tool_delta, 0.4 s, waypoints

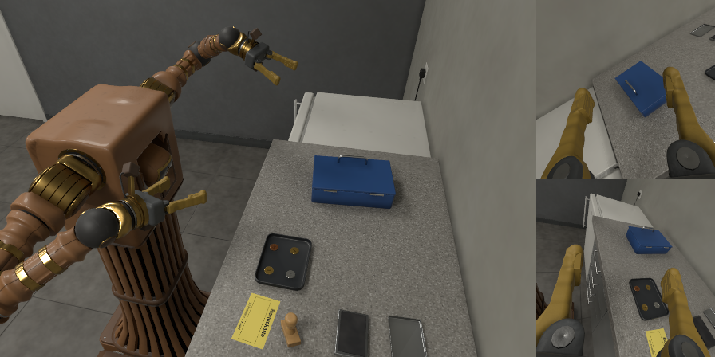R -198 546 638, 56 25 79, 83 -11 -55, 100. L 44 464 1090, 81 32 -49, -54 8 -84, 90. Camera 814, -1 63 78, 100 1 0

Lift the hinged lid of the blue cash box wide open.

R499501500500500500500 L446481624519471478479
